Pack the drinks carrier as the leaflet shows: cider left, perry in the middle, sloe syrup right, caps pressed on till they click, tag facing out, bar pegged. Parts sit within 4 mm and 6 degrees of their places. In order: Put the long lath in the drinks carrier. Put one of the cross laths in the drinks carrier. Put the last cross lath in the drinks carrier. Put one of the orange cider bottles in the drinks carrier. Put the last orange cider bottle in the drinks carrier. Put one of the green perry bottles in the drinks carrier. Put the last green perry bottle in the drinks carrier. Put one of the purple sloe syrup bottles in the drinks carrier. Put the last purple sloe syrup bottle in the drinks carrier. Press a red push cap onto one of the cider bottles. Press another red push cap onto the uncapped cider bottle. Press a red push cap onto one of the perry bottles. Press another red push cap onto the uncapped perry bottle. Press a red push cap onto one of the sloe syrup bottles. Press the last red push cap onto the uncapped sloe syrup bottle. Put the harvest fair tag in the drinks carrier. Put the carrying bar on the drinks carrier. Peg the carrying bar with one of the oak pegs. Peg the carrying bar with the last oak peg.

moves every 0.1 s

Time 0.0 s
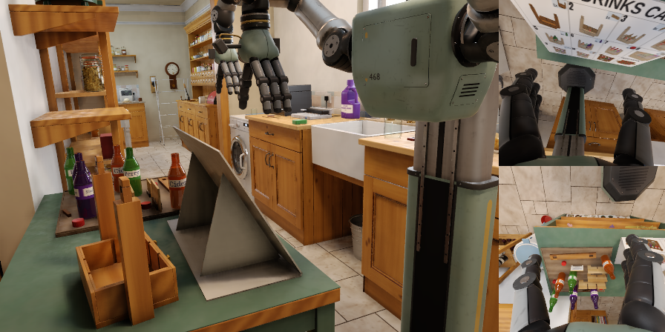C514 R480510564501600501546500411126t500425645i523574647m500574647r477574647e545433598 L504515442501600499453501588126t500576645i523426647m500426647r477426647e564433398

R502499499 L502499499
B500499503
B501498511
B503496522
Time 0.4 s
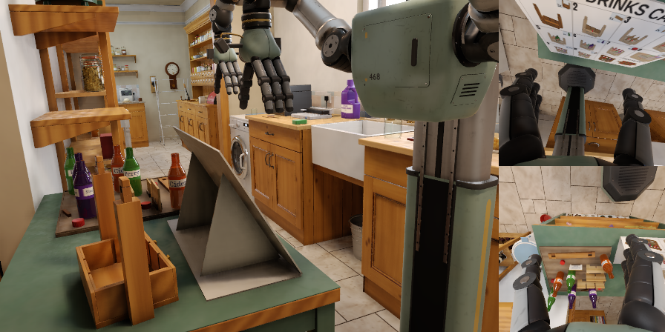C514 R478510562501600500548500413126t500425645i523574647m500574647r477574647e543433597 L505515440501600499451501587126t500576645i523426647m500426647r477426647e565433398

B504494532
R500499499 L500500499 B506493542
B507491551
B508489559
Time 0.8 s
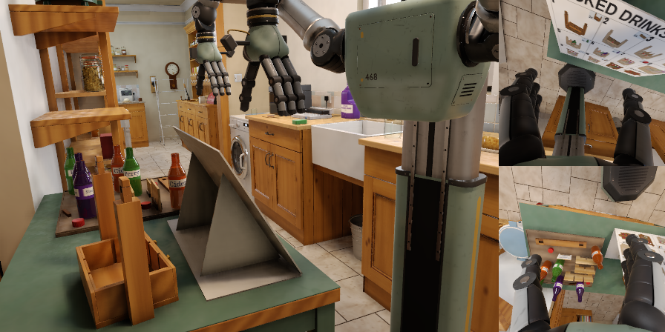C514 R465510544501600501560500420126t500425645i523574647m500574647r477574647e527433589 L508515427501600500440501580126t500576645i523426647m500426647r477426647e573433394

B508488567
B510488572
B510487575
B511487579
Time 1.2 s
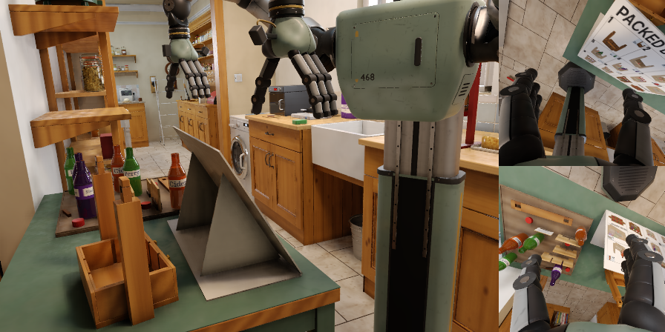C514 R450510512501600501576500435126t500425645i523574647m500574647r477574647e502433571 L518515407501600500424501565126t500576645i523426647m500426647r477426647e588433390

B511487579
B511486579
B510486577
B509487573
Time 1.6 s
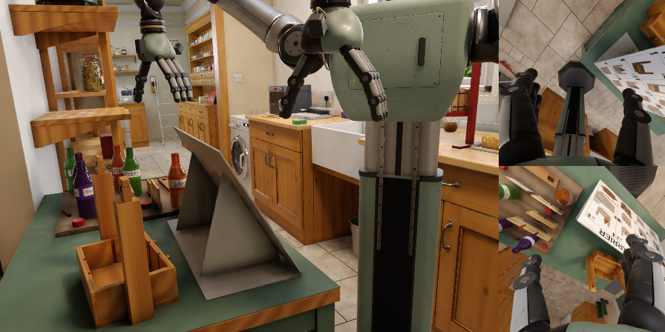C514 R442510475501600501589500455126t500425645i523574647m500574647r477574647e478433544 L533515389501600500411501545126t500576645i523426647m500426647r477426647e605433389

B509489568
B508490561
B507490554
B506492545
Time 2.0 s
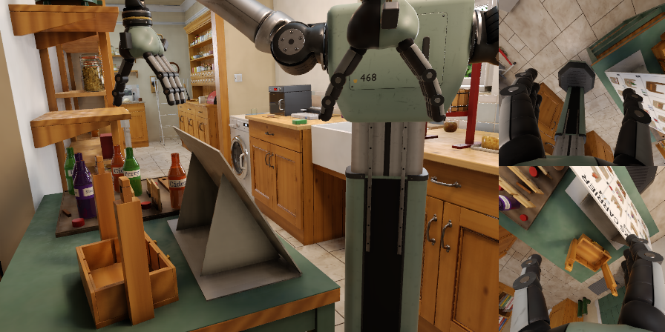C514 R442510447500600501596500471126t500425645i523574647m500574647r477574647e465433520 L547515378501600500404501528126t500576645i523426647m500426647r477426647e619433391

B505494535
B503495525
B501497515
hold
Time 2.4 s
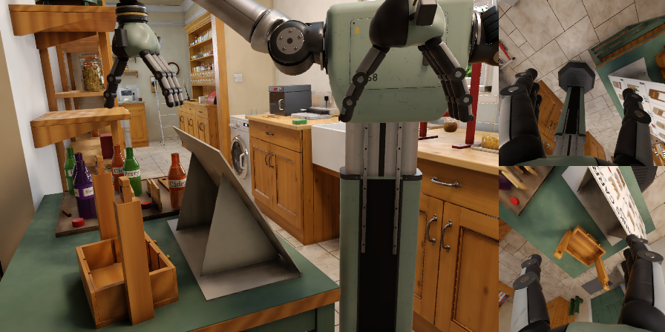C514 R443510437500600501598500478126t500425645i523574647m500574647r477574647e461433509 L552515375501600500402501522126t500576645i523426647m500426647r477426647e625433393

hold
hold
hold
hold
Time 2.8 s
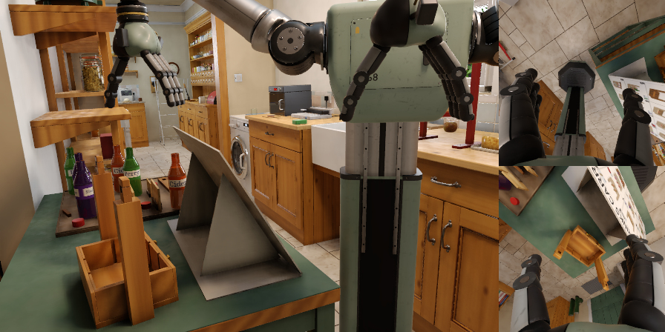C514 R443510437500600501597500478126t500425645i523574647m500574647r477574647e461433508 L552515375501600500402501522126t500576645i523426647m500426647r477426647e625433393

R494504512500506500500t500502500i500498500m500498500r500498500e505496506
R485509524500514500500t500506500i500494500m500494500r500494500e512491513
R479512534499522500500t500509500i500491500m500491500r500491500e517489516
R476514539499528499500t500510500i500490500m500490500r500490500e514494517
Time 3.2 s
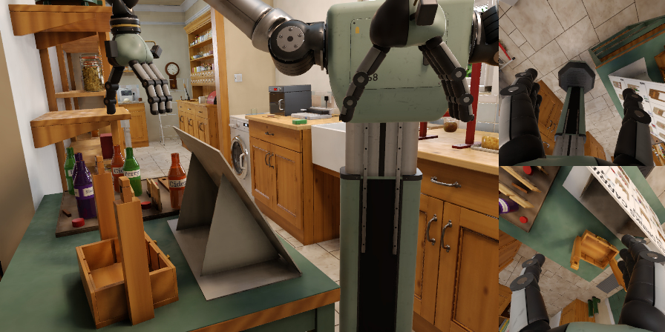C514 R436514448501600501589499454116t500432646i523566647m500566647r477566647e465430514 L552515376501600500402501522126t500576645i523426647m500426647r477426647e625433393

R475514539499531499500t500510499i500490499m500490499r500490499e506504518
R475515537500533500500t500508500i500490500m500490500r500490500e504505515
R477515535500533500500t500506500i500489500m500489500r500489500e505502511
R478513534500533500500t500506500i500489500m500489500r500489500e502505512
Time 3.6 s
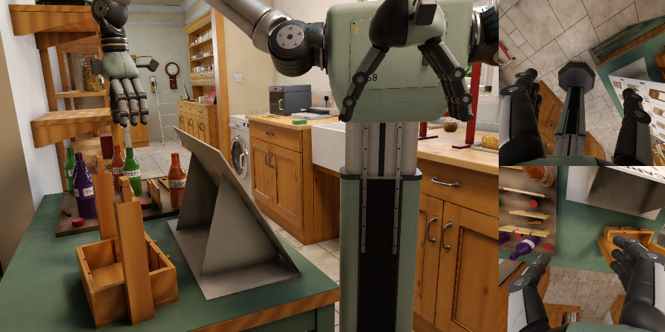C514 R424521463502600499556498417094t500441646i523553647m500553647r477553647e468431521 L552515375501600500402501522126t500576645i523426647m500426647r477426647e624433393

R479512534499532500500t500507500i500489500m500489500r500489500e499510513
R479512534499532500500t500508499i500489500m500489500r500489500
R479512533500532500500t500508499i500489500m500489500r500489500
R480512532500533500500t500509500i500488500m500488500r500488500
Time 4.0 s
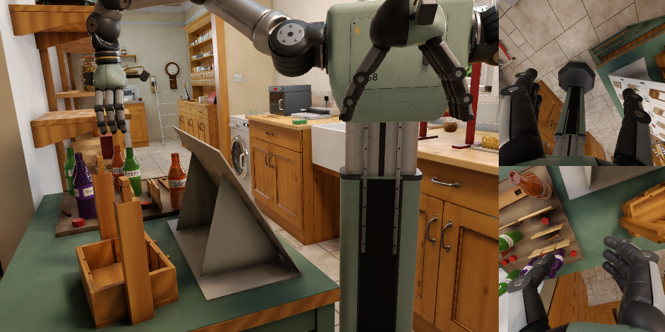C514 R414527477502600497510497401073t500449645i523540647m500540647r477540647e468436527 L552515376501600500402501522126t500576645i523426647m500426647r477426647e625433393

R480513532499533501500t500510500i500488500m500488500r500488500
R480513532499532501500t500510500i500488500m500488500r500488500
R479512533500533501500t500510500i500488500m500488500r500488500
R479512534500533501500t500510500i500488500m500488500r500488500
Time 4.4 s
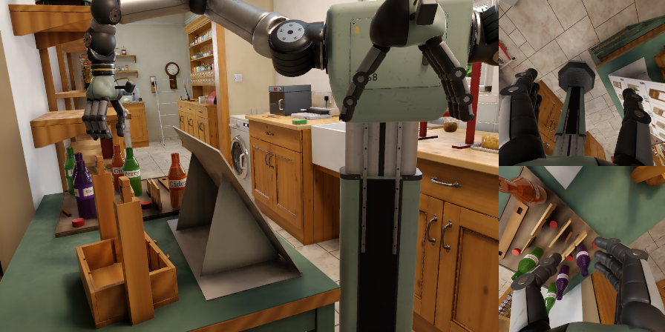C514 R403533491499600496460496408048t500460645i523525647m500525647r477525647e467442532 L552515376501600500402501522126t500576645i523426647m500426647r477426647e625433393

R478514535499533501500t500511500i500493500m500493500r500493500
R476515536499532501500t500512500i500494500m500494500r500494500
R475516538500532501500t500512500i500496500m500496500r500496500
R475519539500532501500t500512500
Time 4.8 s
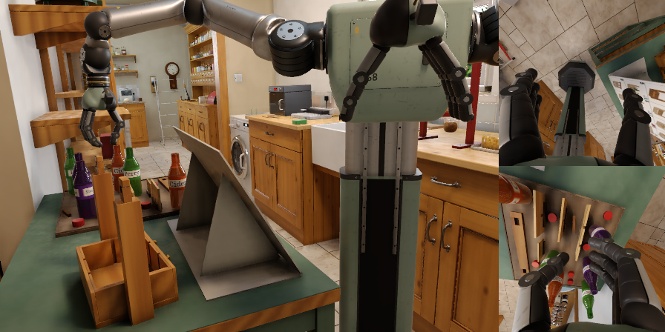C514 R392540507496600496421495439028t500472645i523518647m500518647r477518647e464448534 L552515376501600500402501522126t500576645i523426647m500426647r477426647e625433393

R477528535500526501500t500503499i500497499m500497499r500497499
R480538530500519501500t500512496i500493498m500493498r500493498
R488547520500510501500t500503500i500499500m500499500r500499500
R495550509t500504501i500501501m500501501r500501501
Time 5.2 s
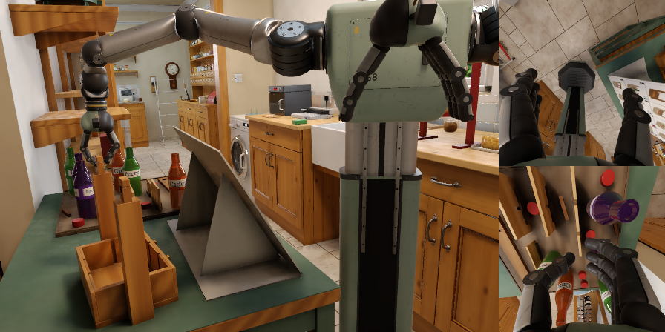C514 R384559517495600497409494459016t500480644i523514646m500514646r477514646e458459533 L552515376501600500402501522126t500576645i523426647m500426647r477426647e625433393

R499542503t500501500i500501500m500501500r500501500
R501529501t500501500i500502500m500502500r500502500
R502514500t500501500
R502503500
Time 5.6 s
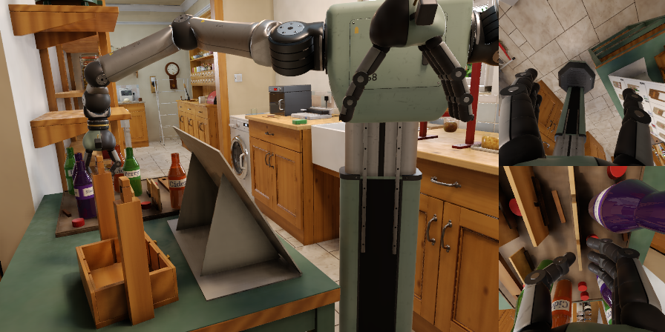C514 R383570517494600497409494459018t500481644i523517646m500517646r477517646e456466532 L552515375501600500402501522126t500576645i523426647m500426647r477426647e625433393

R502499501
hold
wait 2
R502498501
hold
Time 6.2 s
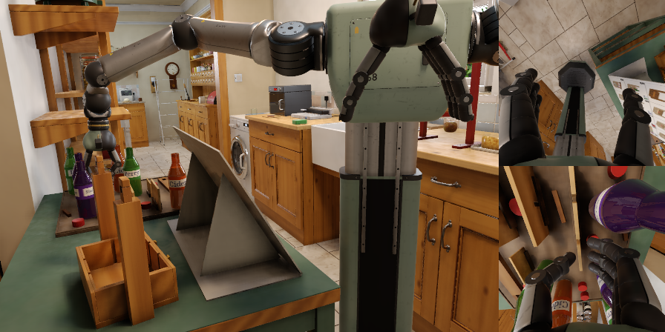C514 R383570517494600497409493459018t500481645i523517646m500517646r477517646e456466532 L552515375501600500402501522126t500576645i523426647m500426647r477426647e625433393

hold
R502498501
hold
hold
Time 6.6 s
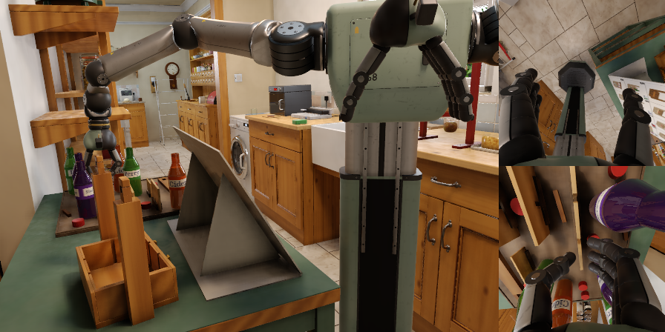C514 R383569518494600497409493459018t500481645i523517646m500517646r477517646e456465533 L552515375501600500402501522126t500576645i523426647m500426647r477426647e625433393

hold
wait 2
R502505501500501500500t500503500i500497500m500497500r500497500
R502511501t500504500i500495500m500495500r500495500
R502515501500501499500t500504500
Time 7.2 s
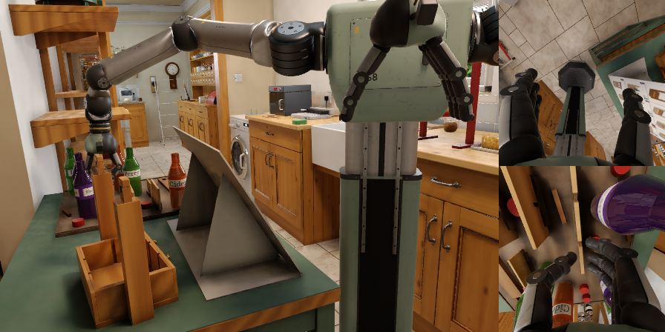C514 R384573518495600497409494460012t500484645i523514647m500514647r477514647e455467532 L552515375501600500402501522126t500576645i523426647m500426647r477426647e625433393

R501515501t500504500i500495500m500495500r500495500
R501513500t500504500i500495500m500495500r500495500
R502509501t500504500i500495500m500495500r500495500
R502504501t500504500i500495500m500495500r500495500
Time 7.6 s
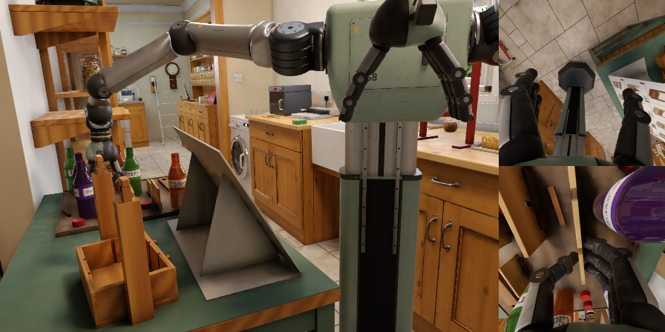C514 R384578518495600498408495460004t500487645i523509647m500509647r477509647e454470531 L552515375501600500402501522126t500576645i523426647m500426647r477426647e625433393

Rt500499500i500495500m500495500r500495500
Rt500510495i500495497m500495497r500495497
Rt500522488i500490494m500490494r500489494
Rt500531481i500486492m500486492r500485492
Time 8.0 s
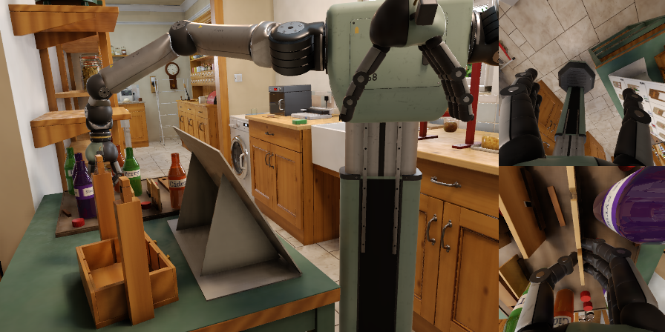C514 R384579518495600497408495460000t500489644i523507646m500507646r477507646e454470531 L552515375501600500402501522126t500576645i523426647m500426647r477426647e625433393

Rt500529482
Rt500528483i500485493m500485493
hold
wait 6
R502499501
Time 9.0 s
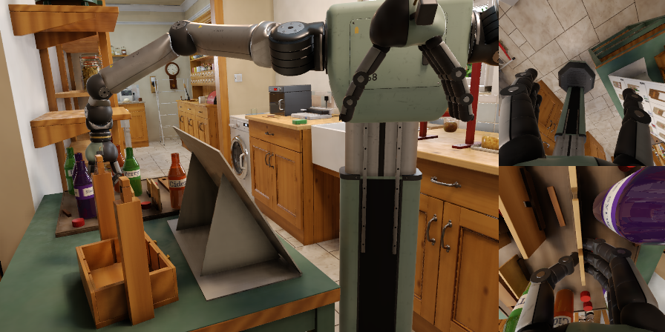C514 R384579518495600497409495460000t500490644i523507646m500507646r477507646e454470531 L552515375501600500402501522126t500576645i523426647m500426647r477426647e625433393

hold
hold
hold
R501498501
hold
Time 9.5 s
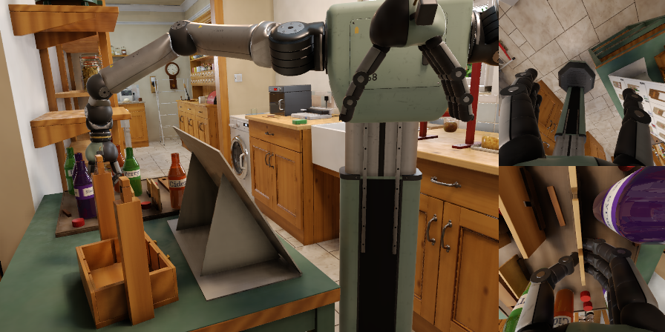C514 R384579518495600497409494460000t500490644i523507646m500507646r477507646e454470531 L552515375501600500402501522126t500576645i523426647m500426647r477426647e625433393

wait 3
R502500501
hold
hold
R502495500
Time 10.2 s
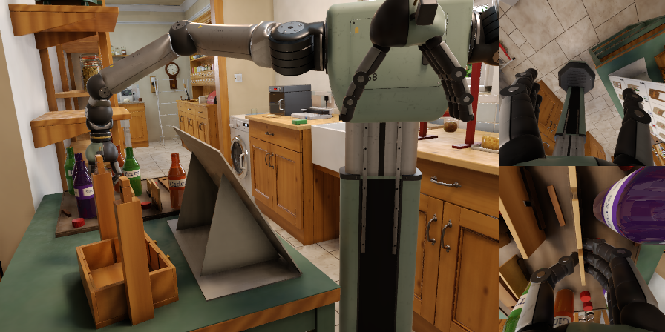C514 R384579518495600497409494460000t500490644i523507646m500507646r477507646e454470531 L552515375501600500402501522126t500576645i523426647m500426647r477426647e625433393

R502490500
R501485501
R502482501
R502482501
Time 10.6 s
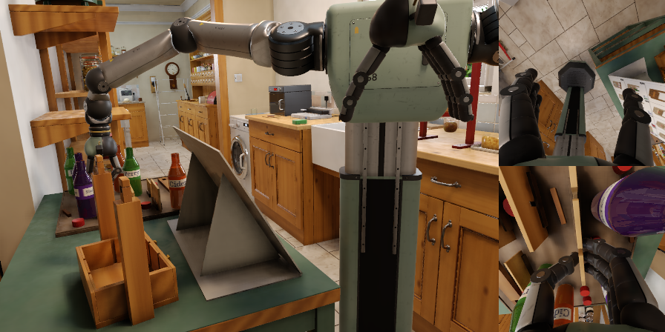C514 R384573518495600497408494460000t500490644i523507646m500507646r477507646e455467532 L552515375501600500402501522126t500576645i523426647m500426647r477426647e625433393

R502485501
R501491500
R501496500
hold
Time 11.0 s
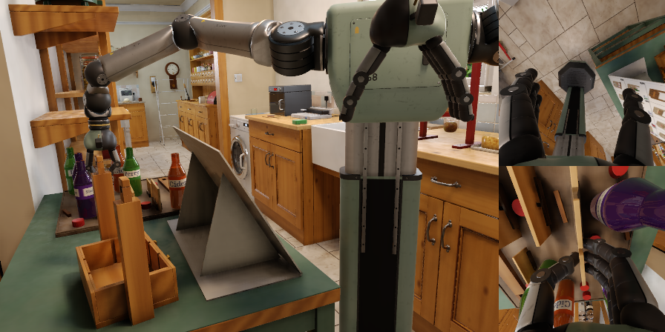C514 R384570518495600497409495460000t500490644i523507646m500507646r477507646e456466532 L552515375501600500402501522126t500576645i523426647m500426647r477426647e625433393

hold
R501488501500492500500
R502476501500484501500
R502468501500477501500
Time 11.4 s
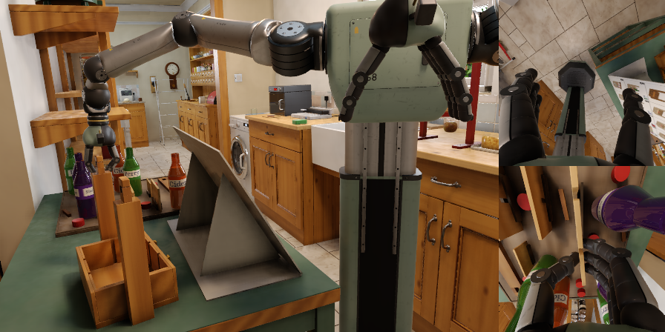C514 R384565518495600497414494450000t500490644i523507646m500507646r477507646e457462532 L552515375501600500402501522126t500576645i523426647m500426647r477426647e625433393

R503464499500472500500
R505465495499470500500t500526484i500484492r500485492
R508467491499469500500
R512474485500469499500
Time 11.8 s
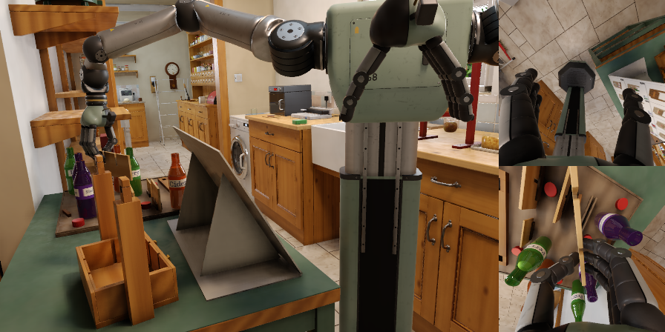C514 R386550516497600495444494417000t500490644i523507646m500507646r477507646e460452531 L552515375501600500402501522126t500576645i523426647m500426647r477426647e625433393

R516480480500468499500
R518488476499467500500
R518493475499467500500
R518497476500468499500
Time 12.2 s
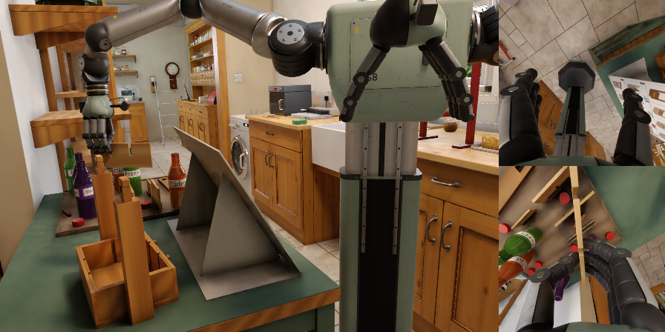C514 R393545506500600494490494401000t500490643i523507646m500507646r477507646e462444528 L552515375501600500402501522126t500576645i523426647m500426647r477426647e625433393

R518499475500468499500
R518499475499468499500
R518498476499468499500
R519499476500467499500
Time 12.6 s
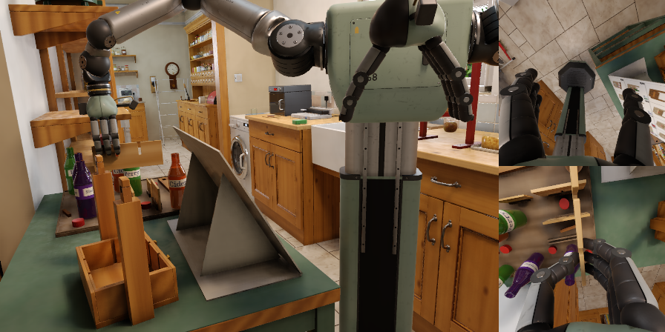C514 R400545495505600495538494408000t500490643i523507646m500507646r477507646e463439524 L552515375501600500402501522126t500576645i523426647m500426647r477426647e625433393

R519499475500467500500
R518498475499468500500
R518498475499468499500
R519499476500468499500
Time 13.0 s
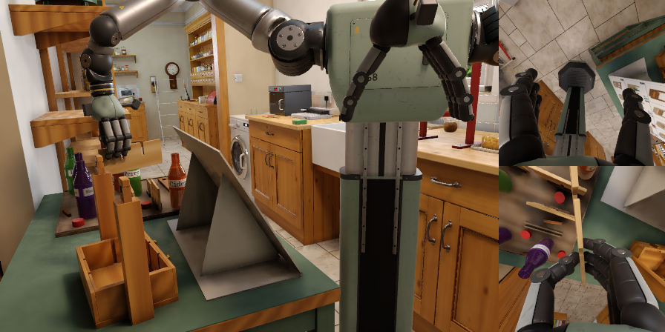C514 R409544484508600498578493437000t500490643i523507646m500507646r477507646e463434518 L552515375501600500402501522126t500576645i523426647m500426647r477426647e625433393

R519499475500468499500
R519499474500468500500
R519499474500468500500
R521498473500468500500
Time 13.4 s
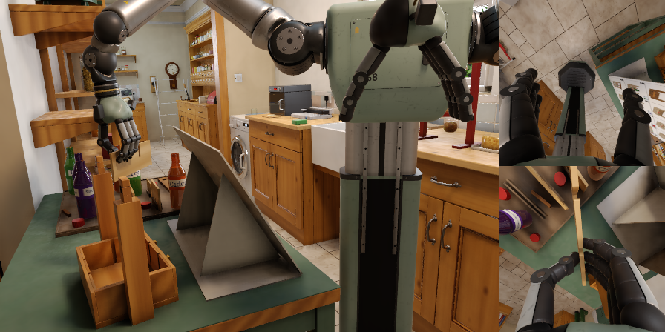C514 R417545473508600503598492482000t500490643i523507646m500507646r477507646e463430511 L552515375501600500402501522126t500576645i523426647m500426647r477426647e625433393

R521498471500468500500
R522499470500467499500
R524499468500468499500e500492473
R527499464500471500500e497497478
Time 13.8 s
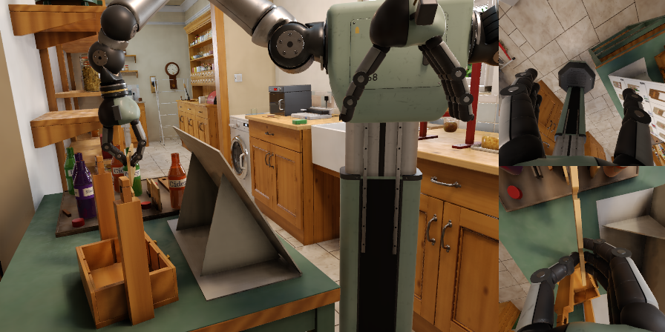C514 R426545459507599507595491531000t500490643i523507646m500507646r477507646e464427501 L552515375501600500402501522126t500576645i523426647m500426647r477426647e625433393

R530498460500476500500e492505483
R532498456500486500500e490507481
R534498453
R535499451
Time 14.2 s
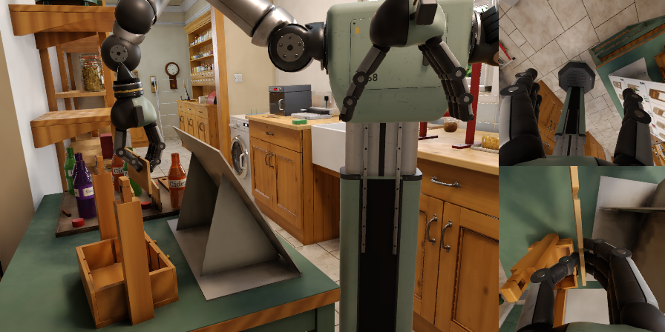C514 R440544440505599509585491552000t500490643i523507646m500507646r477507646e461428493 L552515376501600500402501522126t500576645i523426647m500426647r477426647e625433393

R535499450
R532500449
R527503448
R513510448e495516451
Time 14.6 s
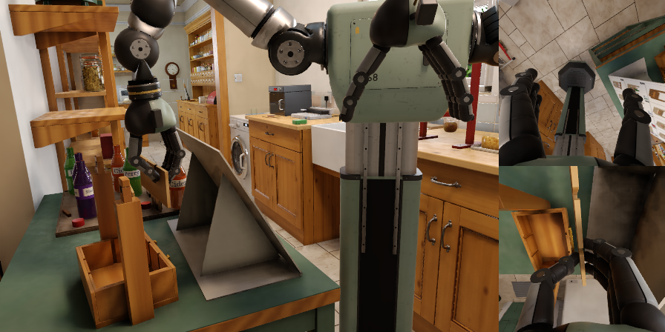C514 R454546418505599509585491551000t500490643i523507646m500507646r477507646e460430475 L552515375501600500402501522126t500576645i523426647m500426647r477426647e625433393

R500516449e495521450
R491520456e497522455
R489521467e496524466
R493521482e494522478
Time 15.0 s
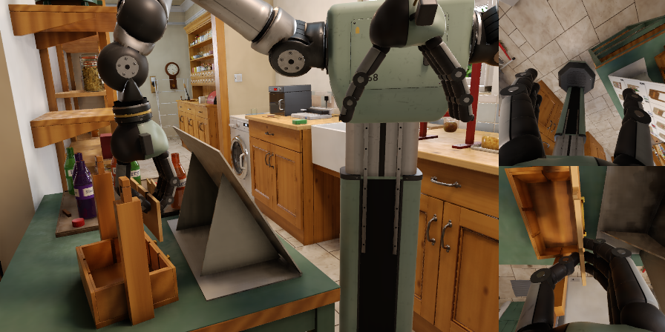C514 R453554399506599510585490551000t500490643i523507646m500507646r477507646e459440457 L552515375501600500402501522126t500576645i523426647m500426647r477426647e624433393

R497520494
R500511500
R500503501
hold
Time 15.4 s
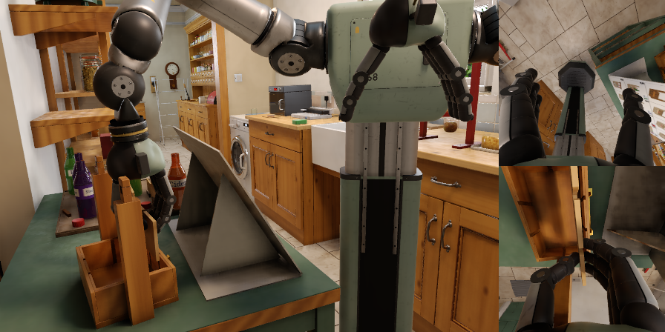C514 R452560397505599509585491552000t500490643i523507646m500507646r477507646e458444454 L552515376501600500402501522126t500576645i523426647m500426647r477426647e625433393

hold
hold
hold
hold
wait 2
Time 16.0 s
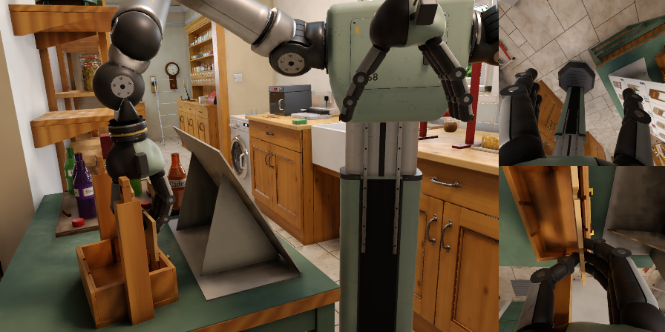C514 R452560397505599509585491552000t500490643i523507646m500507646r477507646e458444454 L552515375501600500402501522126t500576645i523426647m500426647r477426647e625433393

R493498497
R484498493
R482499492501500500500t500525485i500483491m500484492
R484500493
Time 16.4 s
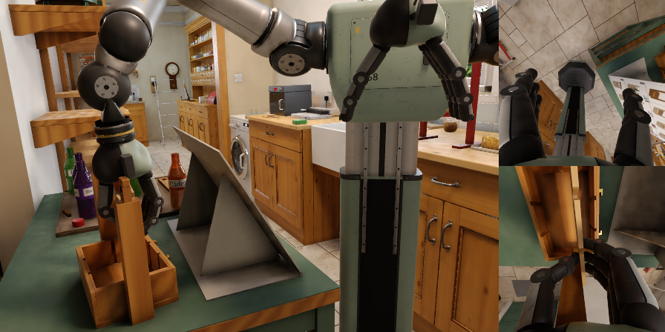C514 R446560394505599509585490551000t500490643i523507646m500507646r477507646e459445451 L552515375501600500402501522126t500576645i523426647m500426647r477426647e625433393

R489504496
R495508499
R499505500
hold
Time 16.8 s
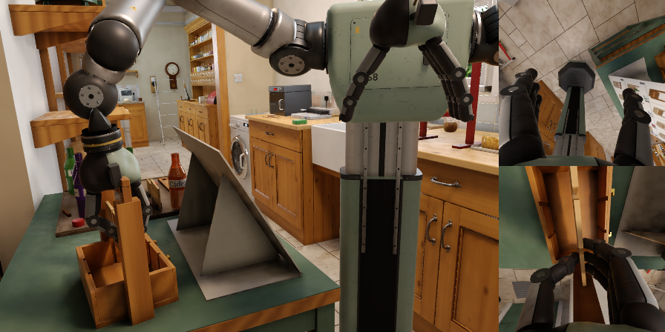C514 R442563392506599510585490551000t500490643i523507646m500507646r477507646e459447448 L552515375501600500402501522126t500576645i523426647m500426647r477426647e625433393

hold
hold
R501499501
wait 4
R502500501
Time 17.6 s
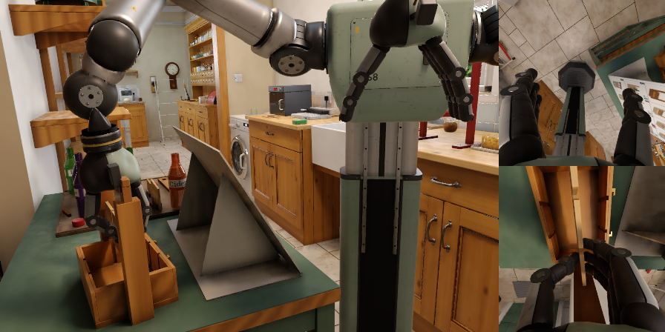C514 R442563392505599509585491551000t500490643i523507646m500507646r477507646e459447448 L552515375501600500402501522126t500576645i523426647m500426647r477426647e625433393

R502502501501500500500
R502504501
R501504500
R502503499
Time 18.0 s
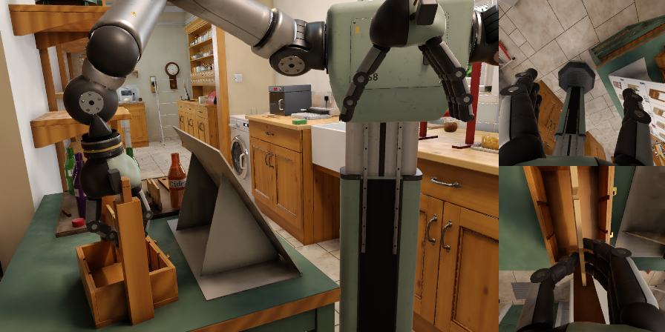C514 R443565392506599511585490551000t500490643i523507646m500507646r477507646e459448447 L552515375501600500402501522126t500576645i523426647m500426647r477426647e625433393

R502501498
R502501499498500499500
R502502501497500498500
R501503502497500498500
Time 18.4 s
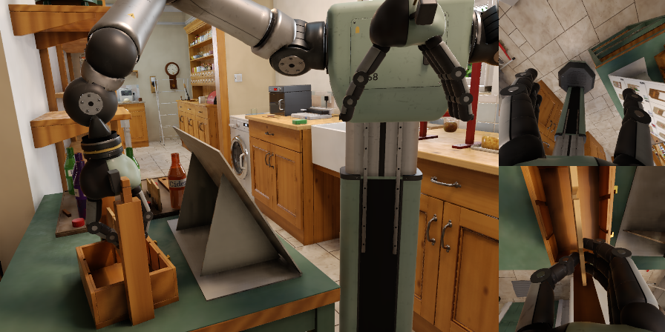C514 R443566392507599508585490551000t500490643i523507646m500507646r477507646e458449448 L552515376501600500403501522126t500576645i523426647m500426647r477426647e625433393

R500504501497500498500
R501504501
R501502502
R502501501
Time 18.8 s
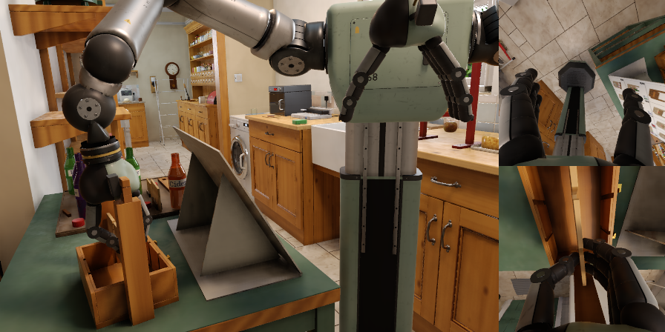C514 R442568393509599506585489552000t500490643i523507646m500507646r477507646e456450449 L552515375501600500402501522126t500576645i523426647m500426647r477426647e625433393

hold
hold
R501498501
hold
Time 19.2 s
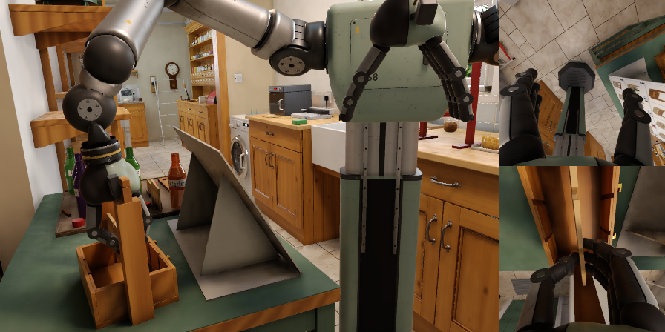C514 R442568393509599506585489552000t500490643i523507646m500507646r477507646e456451449 L552515375501600500402501522126t500576645i523426647m500426647r477426647e625433393

hold
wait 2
R501510501
R501522501
R501526501499500501500
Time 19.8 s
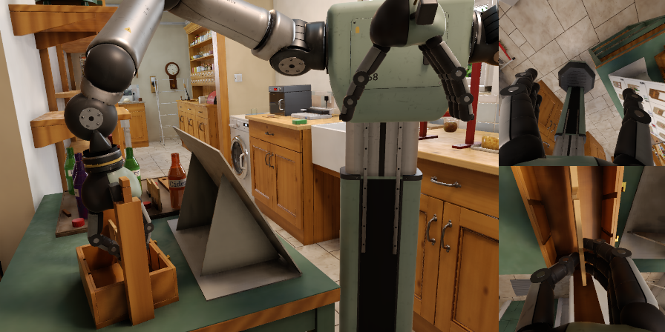C514 R442573393509599506585489552000t500490643i523507646m500507646r477507646e456453448 L552515376501600500402501522126t500576645i523426647m500426647r477426647e625433393

R501521500
R502511501
R502502501
hold
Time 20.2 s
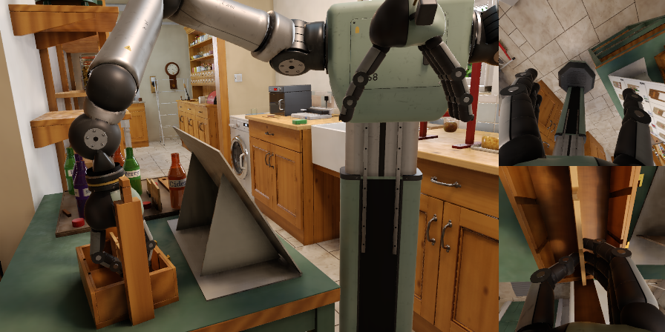C514 R442579393508600505585490552000t500490643i523507646m500507646r477507646e455457446 L552515375501600500402501522126t500576645i523426647m500426647r477426647e625433393

hold
Rt500519490i500487494m500487494r500488494
Rt500507497i500496498m500496498r500496498
R501498501t500499500i500501500m500501500r500501500
